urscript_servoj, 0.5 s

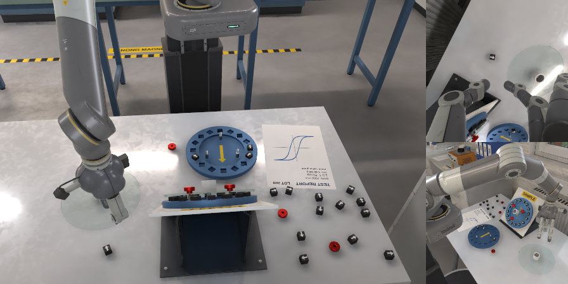R joints 53 65 39 81 148 -62 -9, 610 -316 879, -3 -3 -100, -89 -45 4, 28, tips 0 -27 176, 30 122 159, 0 25 178, -30 125 157. Torso joints 860. Base. Camera 1176 -184 1600, -71 15 -69, 20 98 1
servoj([0.9266, 1.1324, 0.6735, 1.4109, 2.5798, -1.0796, -0.1610])
rq_move(207)
set_thumb([0.000, -0.027, 0.176])
set_index([0.030, 0.122, 0.159])
set_middle([0.000, 0.025, 0.178])
set_ring([-0.030, 0.125, 0.157])
set_torso([0.860])
set_base([0.000, 0.000, 0.0000])

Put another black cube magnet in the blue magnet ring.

servoj([0.9047, 1.3229, 0.7047, 1.1625, 2.5490, -1.1480, -0.1178])
set_thumb([0.000, -0.026, 0.176])
set_index([0.030, 0.126, 0.156])
set_ring([-0.030, 0.124, 0.157])
set_torso([0.858])
set_base([0.000, 0.000, 0.0003])
